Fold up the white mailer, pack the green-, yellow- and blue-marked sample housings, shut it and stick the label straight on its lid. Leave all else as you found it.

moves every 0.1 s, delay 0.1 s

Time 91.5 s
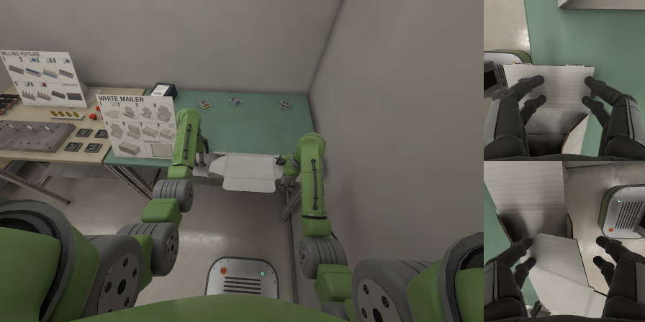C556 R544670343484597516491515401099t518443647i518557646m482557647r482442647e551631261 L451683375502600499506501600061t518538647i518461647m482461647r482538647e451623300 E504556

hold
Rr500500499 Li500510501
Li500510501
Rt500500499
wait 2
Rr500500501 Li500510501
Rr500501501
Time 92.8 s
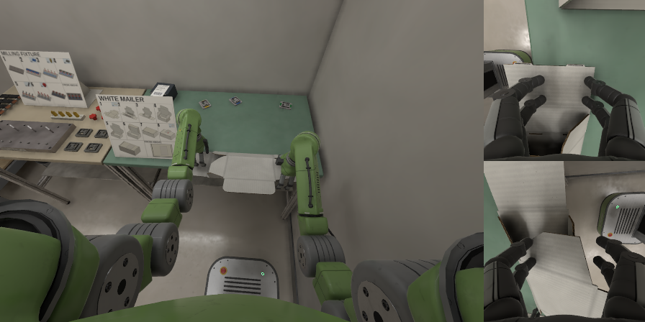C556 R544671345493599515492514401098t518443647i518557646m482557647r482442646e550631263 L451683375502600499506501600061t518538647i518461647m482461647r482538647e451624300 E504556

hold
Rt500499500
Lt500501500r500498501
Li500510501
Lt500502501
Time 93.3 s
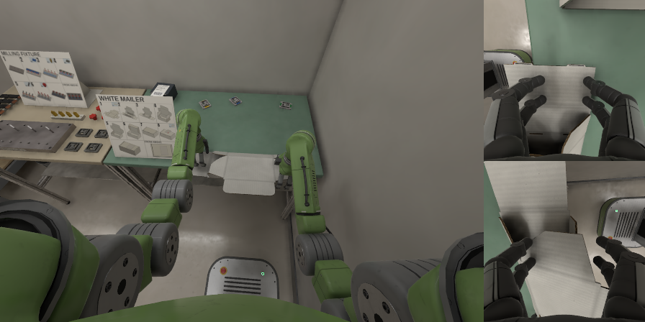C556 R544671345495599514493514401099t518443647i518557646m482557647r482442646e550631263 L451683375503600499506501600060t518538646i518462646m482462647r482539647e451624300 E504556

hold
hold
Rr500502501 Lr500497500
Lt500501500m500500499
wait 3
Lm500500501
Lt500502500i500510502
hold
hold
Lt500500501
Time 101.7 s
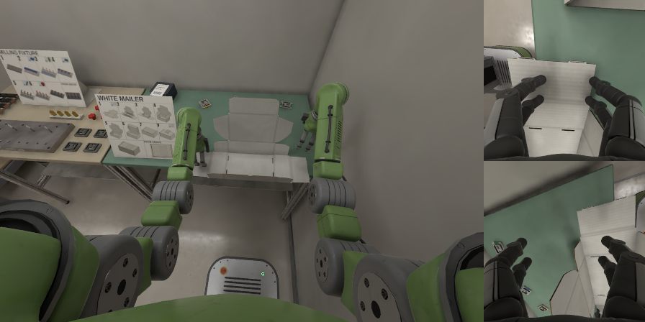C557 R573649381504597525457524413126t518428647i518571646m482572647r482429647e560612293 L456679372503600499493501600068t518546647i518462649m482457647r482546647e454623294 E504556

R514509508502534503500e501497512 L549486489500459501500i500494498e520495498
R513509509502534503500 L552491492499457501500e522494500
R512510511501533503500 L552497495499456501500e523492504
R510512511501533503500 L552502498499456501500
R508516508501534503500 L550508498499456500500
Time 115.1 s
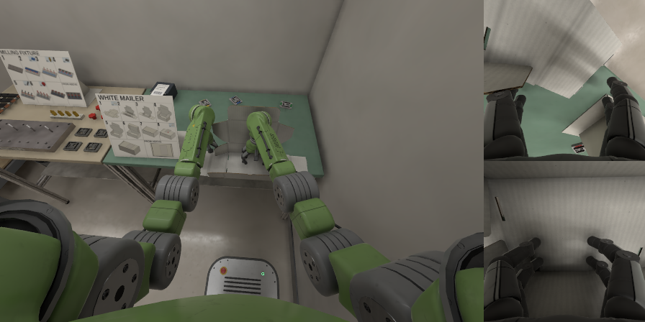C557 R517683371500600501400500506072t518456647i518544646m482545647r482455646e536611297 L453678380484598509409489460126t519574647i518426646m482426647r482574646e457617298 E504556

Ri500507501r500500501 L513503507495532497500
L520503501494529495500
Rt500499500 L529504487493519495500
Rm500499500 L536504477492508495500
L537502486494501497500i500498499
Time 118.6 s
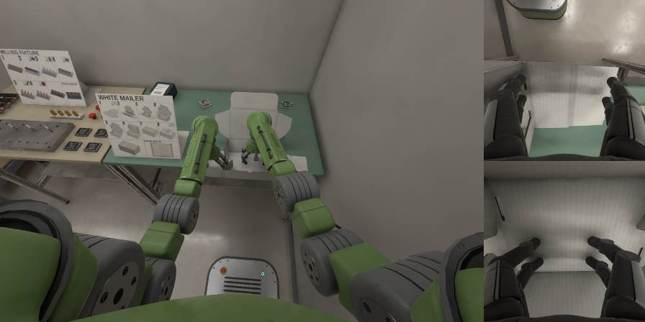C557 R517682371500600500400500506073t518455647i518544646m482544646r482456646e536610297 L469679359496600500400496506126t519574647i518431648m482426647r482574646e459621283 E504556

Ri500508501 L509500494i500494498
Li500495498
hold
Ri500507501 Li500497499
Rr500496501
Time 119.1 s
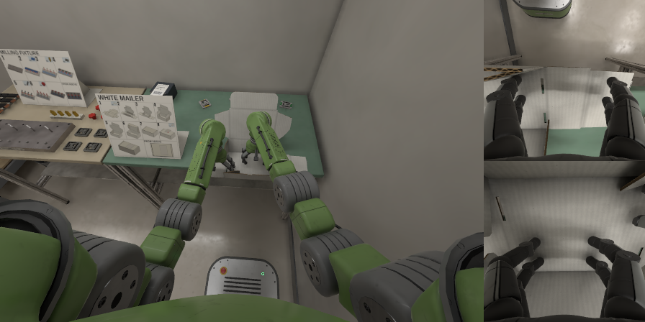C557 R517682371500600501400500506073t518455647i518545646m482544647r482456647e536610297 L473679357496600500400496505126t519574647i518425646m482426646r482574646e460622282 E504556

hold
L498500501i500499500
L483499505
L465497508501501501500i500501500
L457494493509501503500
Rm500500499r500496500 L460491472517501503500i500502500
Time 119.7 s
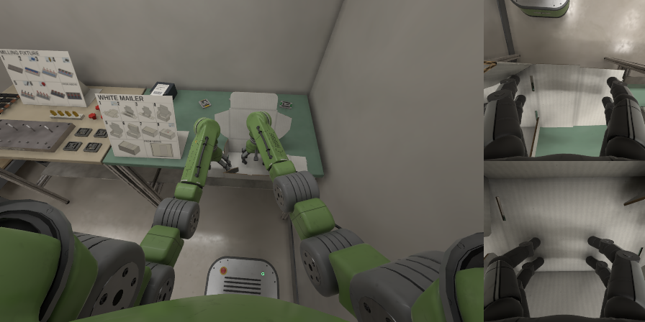C557 R517682371500600501400500506073t518455647i518544647m482544647r482456647e536610297 L463678359496600502400496506126t519574647i518424646m482426646r482574646e456623279 E504556

L474491471514501503500
L490495486i500501501
L499499499501500501500
Rm500500501
Li500501500
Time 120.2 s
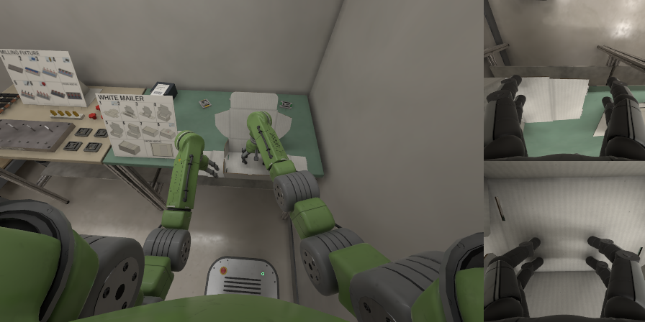C557 R517682371500600500400500506073t518455647i518544646m482544646r482456646e536610297 L454675351493598518401492506126t519574647i518425647m482426646r482574646e454627264 E504556

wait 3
Rr500497501
hold
hold
L495497495511503505500
Rr500497502 L490494491521506510500
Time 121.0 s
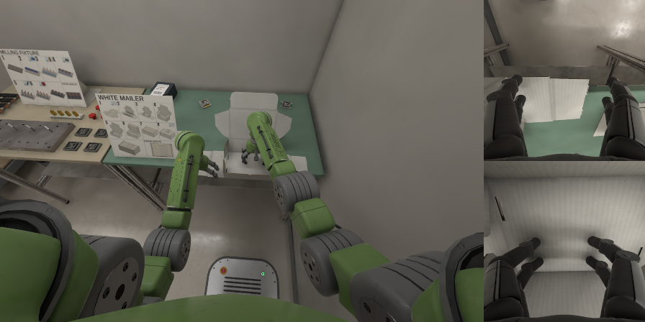C557 R517682371500600501400500506073t518455647i518544647m482544647r482456646e536610297 L454675351492598519401491506126t519574647i518426647m482426646r482574646e454629261 E504556

L488492487526507513500
L488491488527507514500
L487493487528507514500
Rr500496501 L488497486526507513500
L491512481519505509500
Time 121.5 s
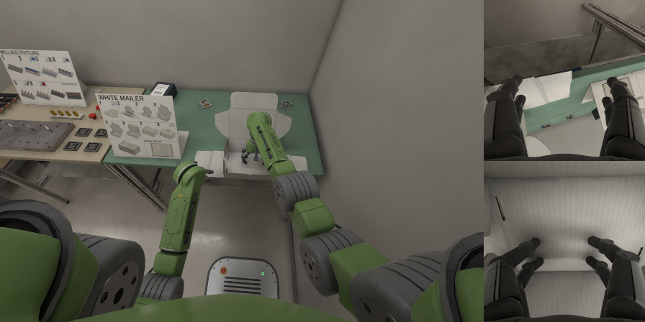C556 R517682372500600501400500506073t518455647i518544647m482544647r482456647e536610298 L447671346477576561406466508126t519574647i518426647m482426646r482574646e450634229 E504556

Rm500500499 L496529480511503506500
L499541489506501503500
L500542503
Rr500496500 L500527520
Rm500500501 L500507530
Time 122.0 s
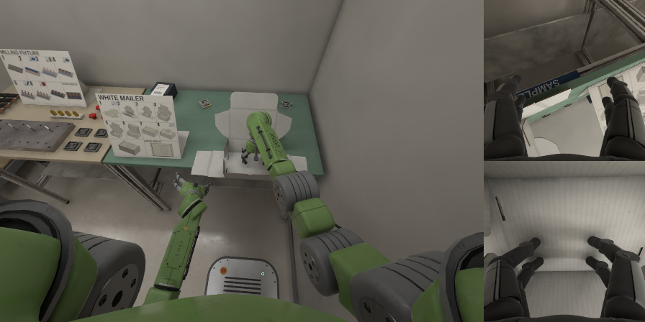C556 R517682372500600501400500506073t518455647i518544647m482544646r482456647e536610298 L445687342475564573410458506126t519574647i518426647m482426646r482574647e449637223 E504556

L500485525
L499471513499500500500
L502464505497499498500
L506462505494497496500
L511463507488495491500m500503501
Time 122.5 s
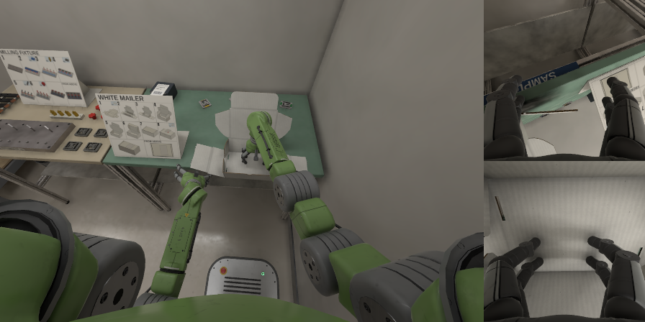C557 R517682372500600501400500507073t518455647i518544647m482545647r482455646e536610298 L445676350475566571409459506126t519574647i518426647m482424645r482574647e451636231 E504556

L514464511482493486500m500503502
Rr500497501 L516468515476493484500m500502501
L515470520474494484500
Re500503498 L514470524474496485500e506474583
Rm500499500e500508498 L514470527474497487500m500499499
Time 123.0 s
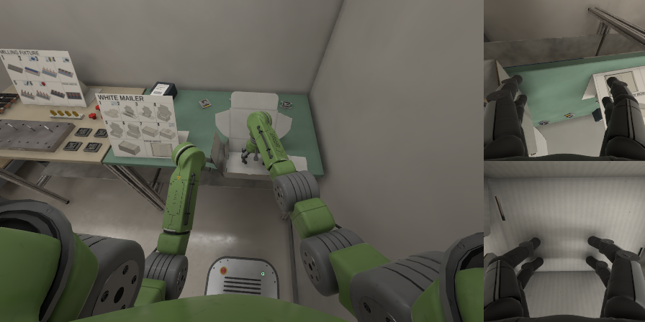C557 R517682372500600501400500507073t518455647i518545647m482545647r482456646e536610297 L453661356488591541402484507126t519574647i518426647m482428648r482574647e454628263 E504556

L515472528474498490500m500498499
Rm500499499 L515475524476498492500m500497499
L511483514485499495500
L505493504494500498500i500498499
Rm500501500
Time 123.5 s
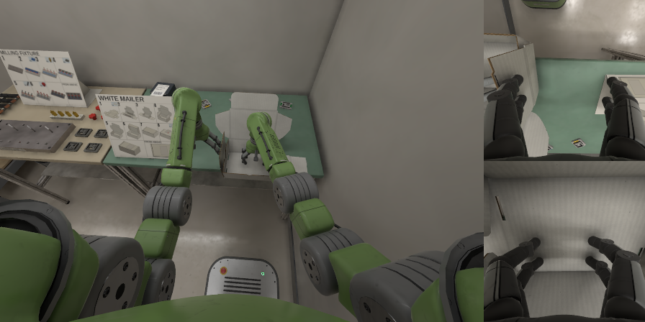C557 R517683371500600501400500507074t518455647i518545647m482543646r482456646e536612296 L459651365501600506400500506126t519574647i518428647m482427647r482574647e455610288 E504556

Ri500506501 Li500497499
L500501500
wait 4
Rr500497501
hold
hold
Rt500505500i500496500m500494500r500505500 L492507494507501503500
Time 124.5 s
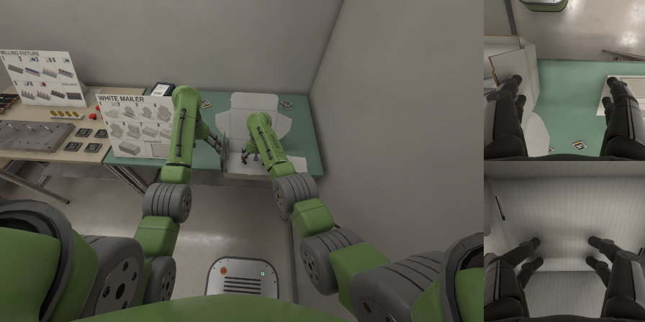C557 R517683371500600501400500507074t518455647i518545647m482544646r482456646e536612297 L459651365501600505400501506126t519574647i518426646m482426647r482574646e455610289 E504556

Rt500511500i500489500m500488500r500511500 L482513488513501505500
Rt500512500i500488500m500488500r500512500 L476517486513501506500
Rt500512500m500488501 L475518491510501505500i500499500
Rt500511499i500488500m500495500r500512500 L477521497507501506500
Rt500505499i500488500m500495500r500506500 L478521500507500507500i500501500
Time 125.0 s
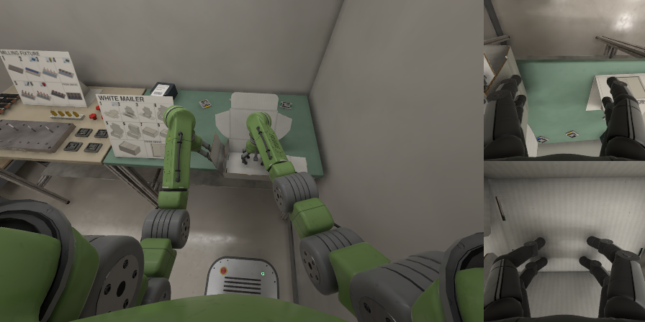C557 R517683372500600501400500507059t518465647i518540646m482532647r482466646e536612297 L448659362493597524401490508126t519574647i518424646m482426647r482574646e453624274 E504556

Rt500506500i500488500r500505500 L480522500507501508500
R504510496t500504500 L482522500507501508500
R504498496 L489514500504501506500
R505483496i500495500 L497505500502500503500
R507463496502500500500i500495500r500503500
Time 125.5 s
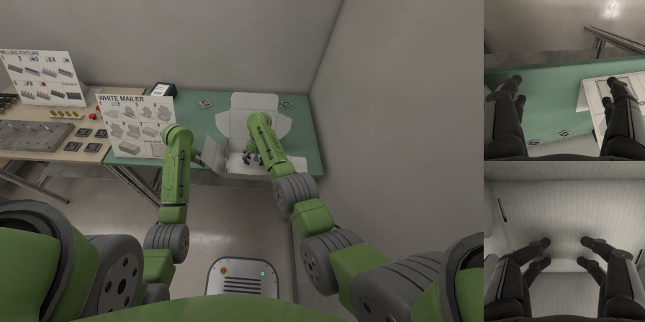C557 R517681370500600499400500506043t518472646i518531646m482528646r482470646e537611295 L440667361483593532402480508126t519574647i518426646m482426647r482574646e452630267 E504556

R511450493503501500500t500503499i500496499m500495499r500505499
R517447490503501500500t500509498i500487497m500487497r500512497
R524452490502500499500t500500501i500499500m500499500r500501500
R538469493499500499500t500496501m500505501r500497501
R550487496497500500500
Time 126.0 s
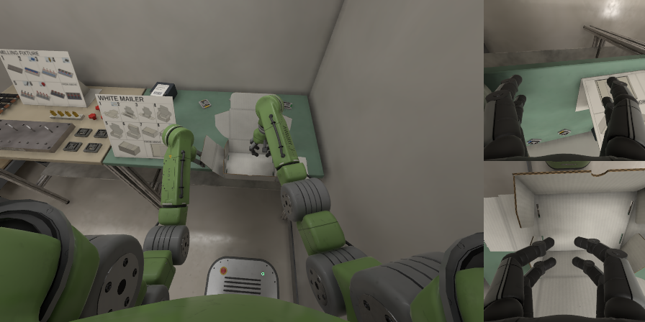C557 R528658367501600504400500507035t518474646i518526646m482524646r482475646e542607290 L440667361483593533402480507126t519574647i518426646m482426647r482574646e452630267 E504556

R547504498496500500500t500498500i500502501m500504501r500497501
R534515498497500500500
R518524498
R506528499
R500531499
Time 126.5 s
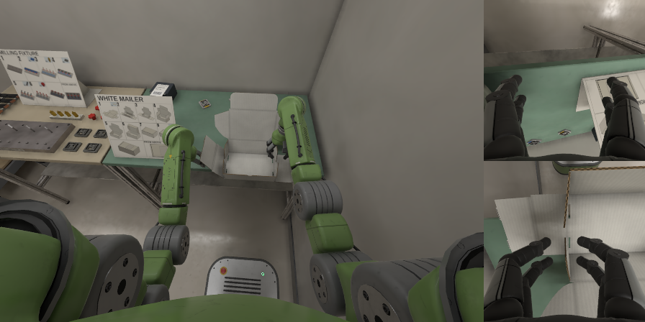C557 R542666366500600500400500507040t518472646i518528647m482528647r482472647e548610289 L440667361483593532402479507126t519574647i518426646m482426647r482574646e452630266 E504556

R499529499
R500518499
hold
R500500499
hold
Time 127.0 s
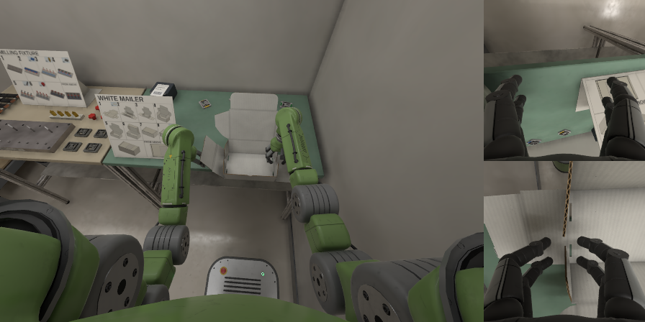C557 R542674366500600500400500507040t518472646i518528647m482528647r482472647e548613289 L440667361483593532402479507126t519574647i518426646m482426647r482574646e452630266 E504556

hold
hold
R501499499
R501499498 L500499498
hold
hold
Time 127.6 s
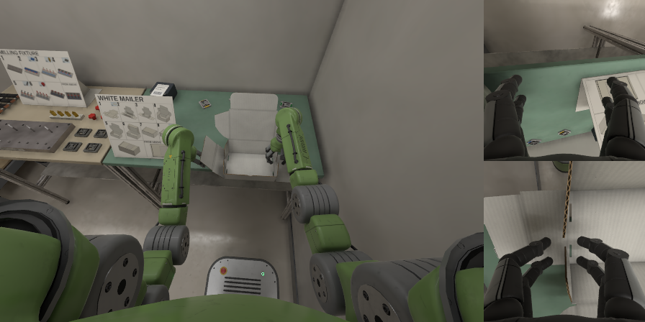C557 R542674366500600500400500507040t518472646i518528647m482528647r482472647e548614289 L440667361483593532402479507126t519574647i518426646m482426647r482574646e452630266 E504556

hold
hold
R499500498500499500500
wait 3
Rm500496501r500504501
Rm500491498r500509498
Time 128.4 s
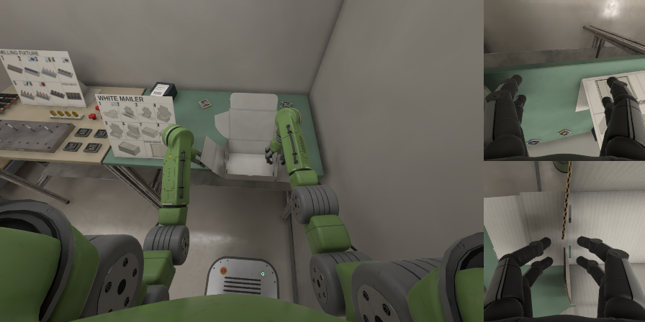C557 R542675366500600500400500506040t518472646i518528647m482527647r482473647e548614288 L440667361483593532402479507126t519574647i518426646m482426647r482574646e452630266 E504556

Rm500491498r500509498
Rm500491498r500509498
Rm500491497r500509497
Rm500491497r500509497
Rm500491497r500509497
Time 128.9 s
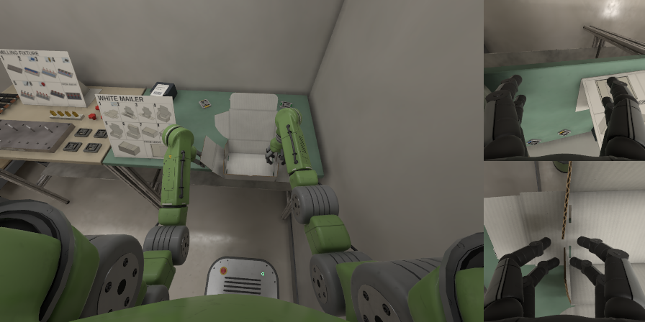C557 R542675366500600500400500506040t518472646i518528647m482513643r482487643e548614289 L440667361483593532402479507126t519574647i518426646m482426647r482574646e452630266 E504556

Rm500492496r500508496
Rm500492496r500508496
Rm500492496r500508496
Rm500492496r500508496
hold
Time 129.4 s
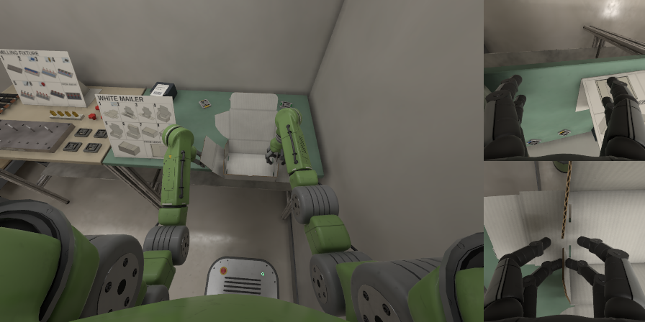C557 R542675366500600500400500506040t518472646i518528647m482508641r482492641e548614288 L440667361483593532402479507126t519574647i518426646m482426647r482574647e452630266 E504556

R500500498499500500500
R499504495497500500500
R497508492494500500500
R497511491493500501500m500494497r500506497
R497511493493500501500
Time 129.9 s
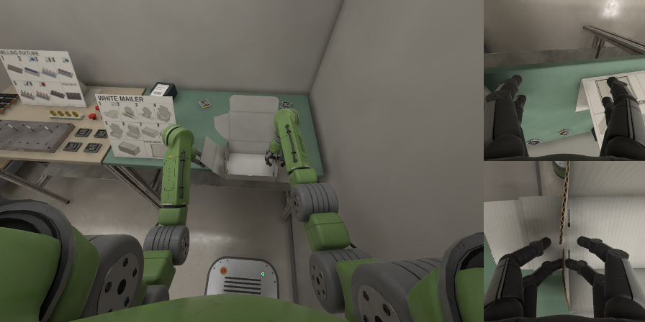C557 R541677364500600493400500506040t518472646i518528647m482507640r482493640e547613291 L440667361483593533402479507126t519574647i518426646m482426647r482574646e452630266 E504556

R498508496
hold
hold
hold
Rt500506500i500496500
Rt500508499i500493498
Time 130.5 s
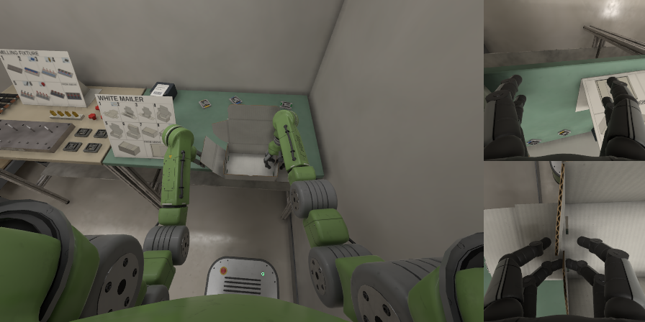C557 R540679363500599490400500506039t518473646i518528647m482507640r482492640e547612292 L440667361483593532402479507126t519574647i518426646m482426647r482574646e452630266 E504556

Rt500513495i500493498
Rt500513495i500493498
Rt500511496i500493498m500495498r500505498
Rt500509498i500493498
Rt500508498i500493498
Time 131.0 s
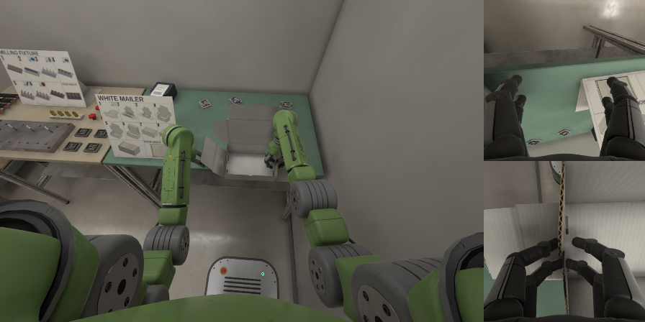C557 R540679363500599490400500506011t518490641i518517644m482507640r482492640e547612292 L440667361483593532402479507126t519574647i518426646m482426647r482574646e452630266 E504556

Rt500508497i500493497
hold
hold
R499501498506499500500t500508497i500494497
R497502497512499499500
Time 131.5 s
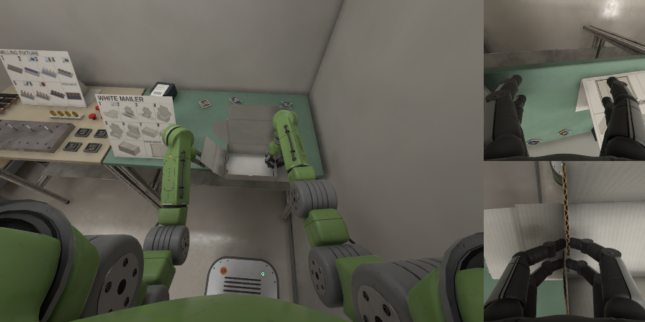C557 R540679363500600490400500506000t518497640i518513642m482507640r482492641e547614290 L440667361483593532402479507126t519574647i518426646m482426647r482574646e452630266 E504556

R495502496515499499500
R495503495515499499500t500505498
R495504496516500499500t500504498
R495504498516500499500e500523469 Le500499501
R495505498516500499500e500514483 Le500503503
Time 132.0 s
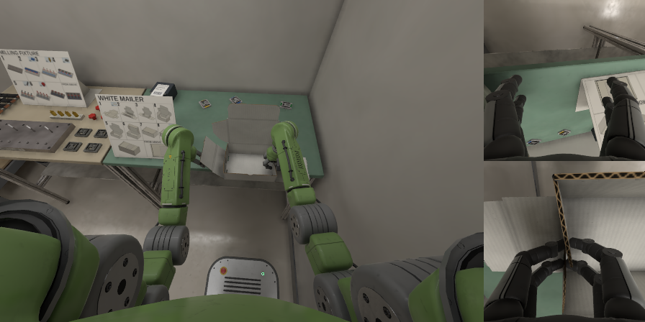C557 R538680363501598517400500505000t518499640i518514642m482507640r482492641e547624274 L440667361483593532402480507126t519574647i518426646m482426647r482574646e452630267 E504556

R495505499515500499500
R495504499516500499500
R495504499516500500500
R497503499510500500500
R499502499
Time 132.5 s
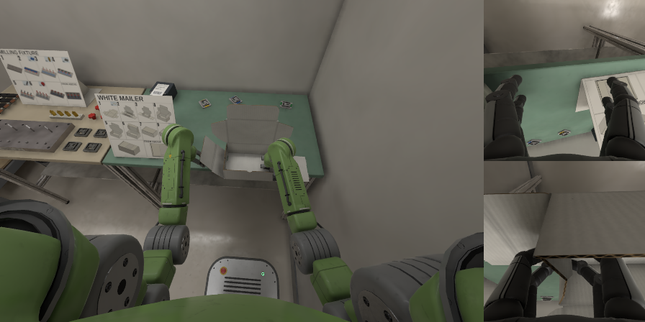C557 R536681363502591542400500505000t518499640i518513642m482507641r482492641e547629261 L440667361483593532402479507126t519574647i518426646m482426647r482574646e452630267 E504556

Re500507498
R499502499501500500500
hold
hold
R500500499
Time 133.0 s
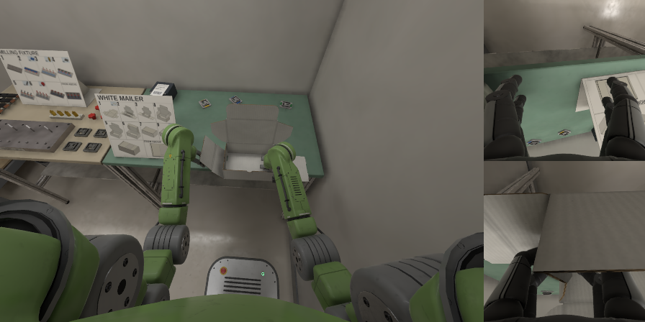C557 R536681363502590543400500505000t518499640i518513641m482507641r482492641e547630260 L440667361483593532402479507126t519574647i518426646m482426647r482574646e452630267 E504556

R499499499
R499498499
hold
hold
hold
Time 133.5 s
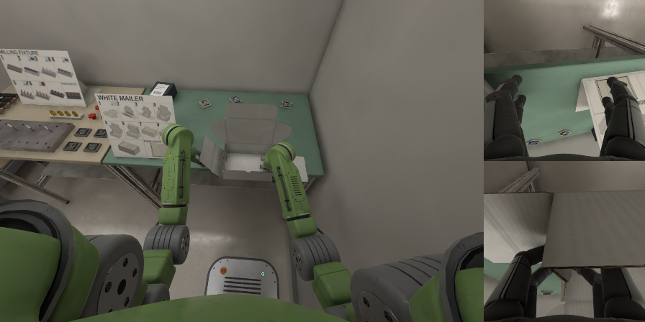C557 R535681363502590543400500505000t518498640i518513642m482507641r482492641e547630260 L440667361483593532402480507126t519574647i518426646m482426647r482574646e452630267 E504556

Rt500505500i500503499
Rt501505500
Ri500507502
Ri500507502
Ri500507502
